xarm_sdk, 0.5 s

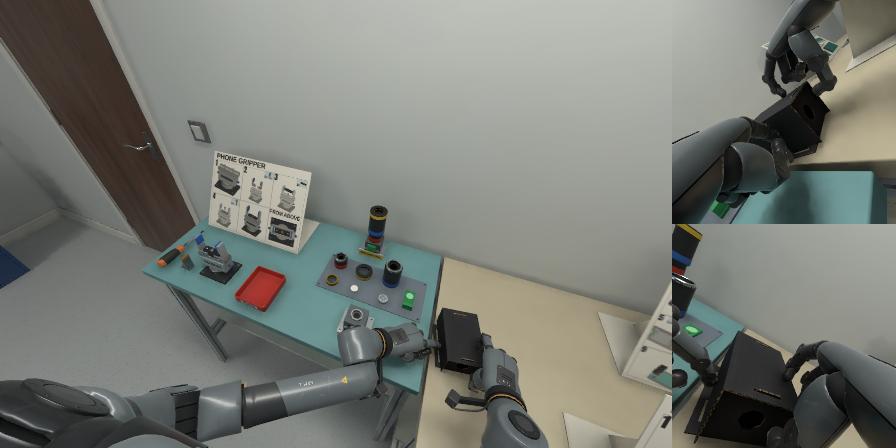R 472 -215 64, 40 3 -91, 89 -23 39, 34, tips 17 13 110, 27 83 112, 6 44 75, -13 40 66. L 474 -78 17, 25 -30 -92, -57 73 -39, 0, tips 35 -77 95, 29 -107 122, 6 -40 65, -13 -37 59. Base. Camera 128 28 730, 71 24 -66, 32 -95 0
right.set_servo_cartesian([471.8, -215.4, 63.6, 157.1, -6.9, 78.4])
right.set_gripper_position(300)
right.move_thumb(17.0, 12.8, 110.4)
right.move_index(27.2, 82.6, 112.4)
right.move_middle(5.6, 43.8, 74.7)
right.move_ring(-13.1, 40.0, 66.5)
left.set_servo_cartesian([473.6, -77.8, 17.3, -157.2, 0.7, -141.9])
left.set_gripper_position(0)
left.move_thumb(35.3, -77.1, 94.6)
left.move_index(29.2, -107.4, 121.9)
left.move_middle(5.6, -40.4, 64.6)
left.move_ring(-13.0, -37.2, 59.2)
base.move(0.0, 0.0, 0.0)

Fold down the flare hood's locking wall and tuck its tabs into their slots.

right.set_servo_cartesian([471.4, -210.3, 53.9, 157.5, -4.9, 78.8])
right.set_gripper_position(282)
right.move_thumb(17.1, 12.8, 110.4)
right.move_index(26.1, 77.4, 112.5)
right.move_middle(5.6, 43.9, 74.6)
right.move_ring(-13.2, 40.1, 66.0)
left.set_servo_cartesian([474.5, -75.8, 13.8, -157.3, 0.7, -142.1])
left.move_thumb(36.1, -77.3, 94.8)
left.move_index(30.3, -113.8, 118.6)
left.move_middle(5.6, -40.4, 64.5)
left.move_ring(-12.9, -37.2, 59.3)
base.move(-0.1, 0.0, 0.0)
